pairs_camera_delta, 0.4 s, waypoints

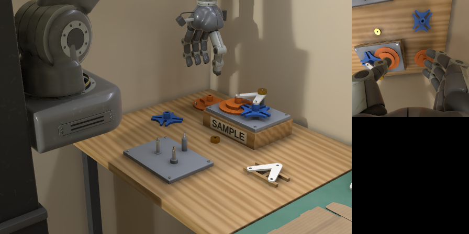R 91 -166 1581, 0 92 40, -48 -35 81, 85, tips 0 -62 176, 30 46 178, 0 46 178, -30 46 178. Base. Camera 674, -1 -91 -41

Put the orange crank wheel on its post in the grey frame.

position x=+0 y=-5 z=+29 rotation rx=+0.4 ry=+4.8 rz=+2.0 grip=-27 thumb thumb_x=+0 thumb_y=+18 thumb_z=+0 index index_x=+0 index_y=-10 index_z=+0 middle middle_x=+0 middle_y=-10 middle_z=+0 ring ring_x=+0 ring_y=-10 ring_z=+0 | base forward=+0 left=+0 turn_left=+0.0
